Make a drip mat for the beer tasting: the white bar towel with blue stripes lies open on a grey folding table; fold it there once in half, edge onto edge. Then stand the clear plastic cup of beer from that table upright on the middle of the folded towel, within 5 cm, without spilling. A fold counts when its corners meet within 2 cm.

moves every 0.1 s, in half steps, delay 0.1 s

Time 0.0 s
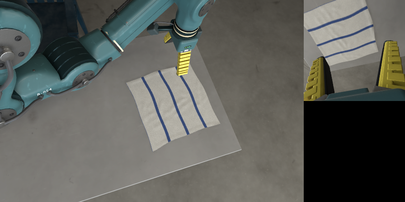C568 R534640344500600500470500595092e470598309

hold
R500504500
R500516500e500516500
R500532500e500534500
R500546500e500544500
R500550500e499544498
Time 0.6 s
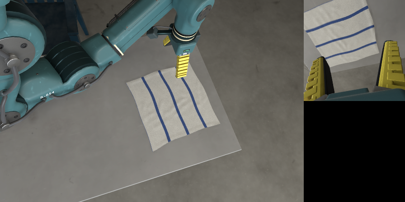C568 R534645344500600500470500595092e470601309

R500548500e499542498
R500542500e499540498
R500538500e500540500
R500540500e500540500
R500538500e500540500
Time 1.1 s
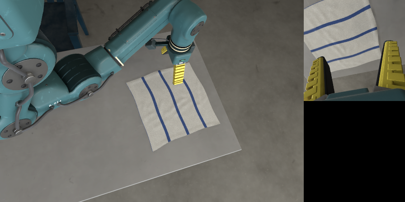C568 R534657344500600500470500595092e470613308

R500536500e500540500
R500530500e500538500
R500518500e500526500
hold
hold
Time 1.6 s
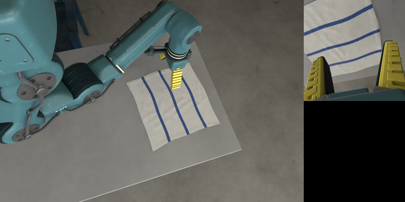C568 R534665344500600500470500595092e470623309

hold
hold
R503502498500500500460
R522508486500500500460
R543514471500500500460
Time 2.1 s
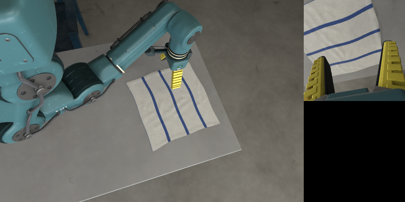C568 R535665343500600500470500595086e470623309

R566520458500500500460
R579524449500500500464
R586526445
R585526443499498498500
R583528444
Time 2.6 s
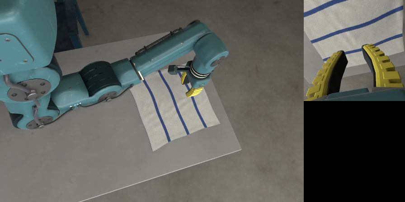C568 R554671330499600500470499595032e482622310

R584532446
R584536446
R583538447
R578546448
R571550452
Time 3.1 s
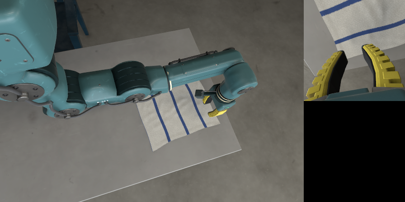C568 R576681315498600500469499595032e501619310

R556548465
R538540477
R519526489
Re500510500
hold
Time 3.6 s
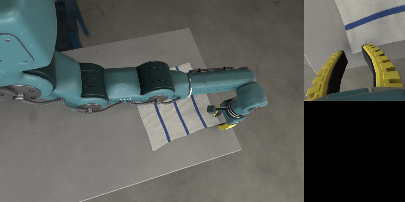C568 R587691308499600500469500595032e515615309

hold
hold
R500506500
R500510500
R501510502
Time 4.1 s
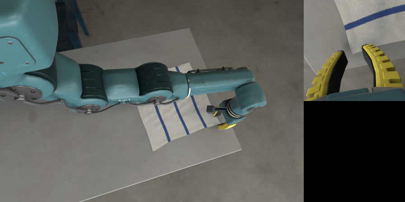C568 R587692308500600500469500595032e514617309

R502510503
R501512502502502499500
R501512502
R501512502499502498500
R501510502
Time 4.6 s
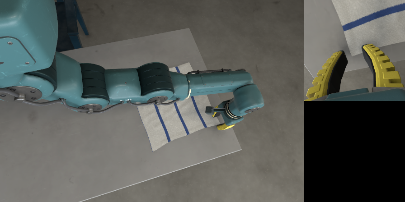C568 R588695309500600500470500595032e515617309

R501510502
R502512499
R500512500
R500510500
R500512500
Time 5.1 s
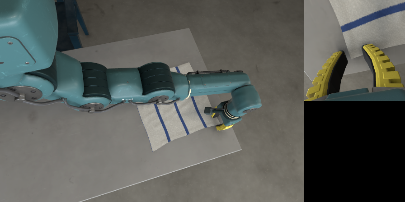C568 R588698309501600500471500596032e516618309

R500512500
R500510500
R500510500
R500500500
hold
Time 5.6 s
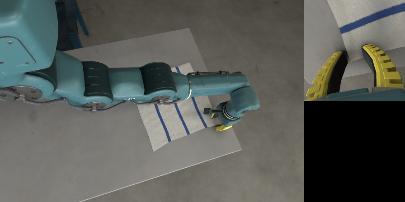C568 R588700309501600500470500596032e517618309

hold
hold
hold
hold
R500502500
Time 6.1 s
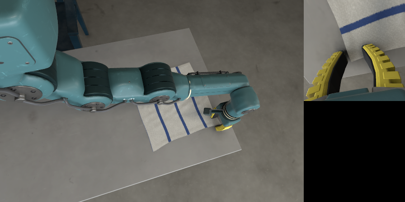C568 R588699309501600500471500596032e516618309

R500504500e500506500
Re500506500
R497504499
hold
hold
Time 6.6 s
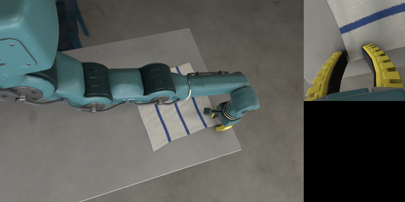C568 R588700309501600500471500596032e516619309

R497506499500500500467
R497508499
hold
hold
hold
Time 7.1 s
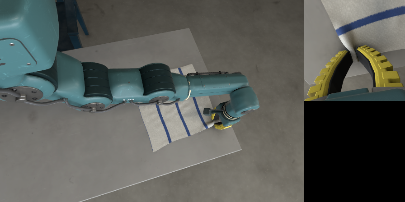C568 R588700309501600500470500596001e516619309

hold
hold
hold
hold
hold
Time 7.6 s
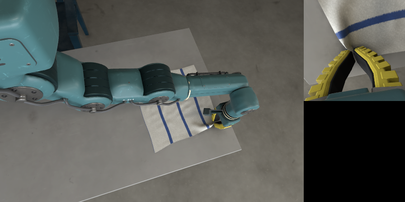C568 R588700309501600500471500596000e516619309

R498480504
R495456511
R492436527
R486428543
R481432561499498503500
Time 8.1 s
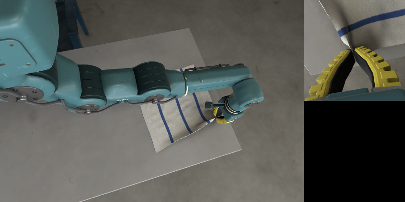C568 R587690313501600500471500596000e513618310

R477444573
R474456580499498503500
R472468584
R471480589501498502500
R472492591501496502500
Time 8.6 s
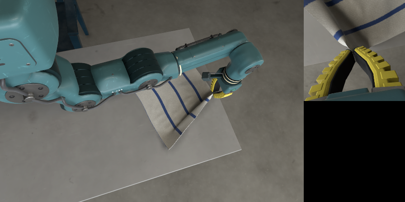C568 R580677334500600500469501595000e507616318

R471504589
R471516589
R473530586500498500500
R476544579
R480558567503498501500
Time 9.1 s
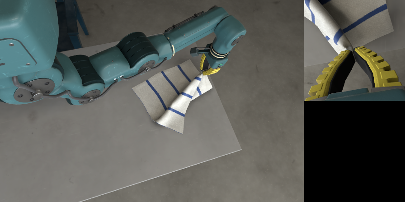C568 R573681358500600499467501594000e504616329

R482568553503498501500
R490564531
R496548515
R502526503
hold
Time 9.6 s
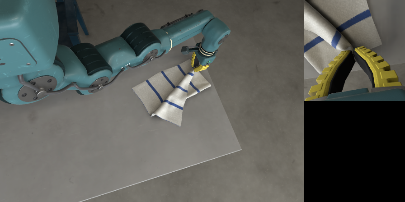C568 R570696368499600500466500594000e506616336

hold
hold
hold
hold
R500500500
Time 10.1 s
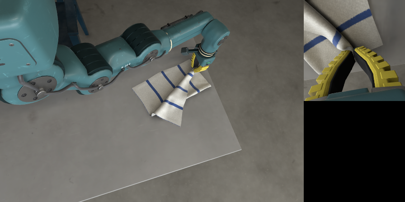C568 R570697368499600500466500594000e506616336

hold
hold
hold
hold
hold
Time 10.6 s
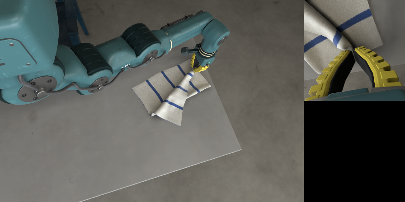C568 R570697368499600500466500594000e506617336

hold
hold
hold
hold
hold
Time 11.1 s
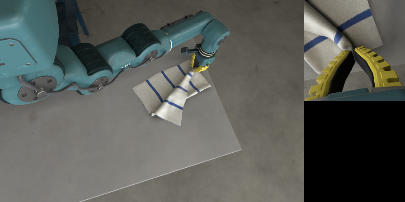C568 R570697368499600500466500594000e506617336

hold
hold
hold
hold
hold
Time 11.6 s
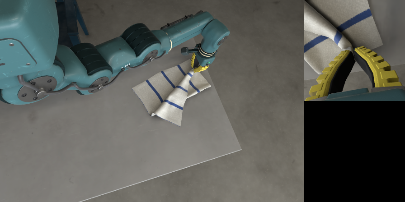C568 R570697368499600500466500594000e506617336

hold
hold
hold
hold
hold
